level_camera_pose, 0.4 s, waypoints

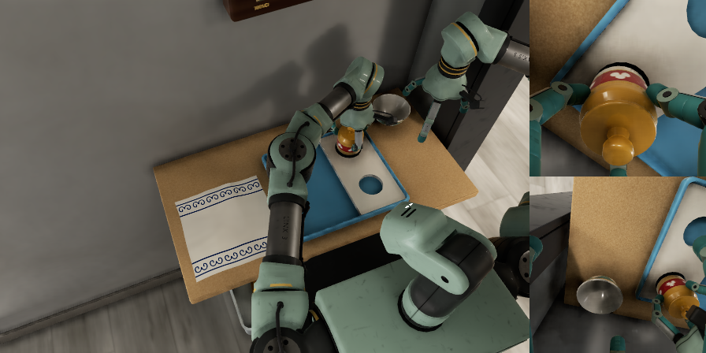R 366 807 700, -1 100 7, -100 0 -9, 142, tips 0 -82 147, 71 41 147, -71 41 147. L 193 929 730, 3 100 9, 9 9 -99, 63, tips 0 38 146, 32 -18 146, -38 -21 146. Base. Camera 1006, -4 84 54, 100 5 0
R592702425499600507400500491142t500500500i500500500m500500500 L548732433503600509509509401063t500500500i500500500m500500500 B500500500

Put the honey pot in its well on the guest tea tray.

L548733432501600505509505401049t499482495i478511492m530516489 B500501500
